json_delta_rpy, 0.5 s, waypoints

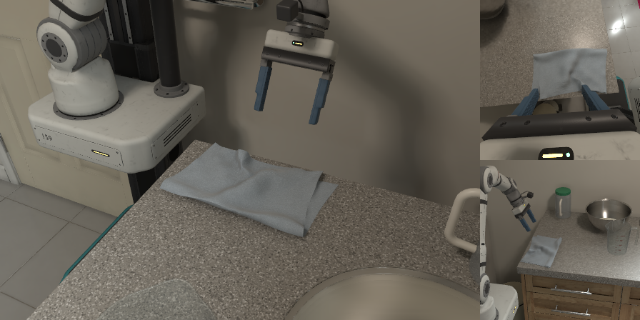R 142 525 128, 46 -2 -89, -3 -100 1, 86. Camera 727 708 490, -72 -33 -61, -41 91 -1

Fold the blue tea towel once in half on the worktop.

{"arm": {"position": {"x": -4.8, "y": 54.3, "z": -66.3}, "rotation": {"roll": 0.2, "pitch": 1.7, "yaw": 4.0}, "grip": 0.17}}
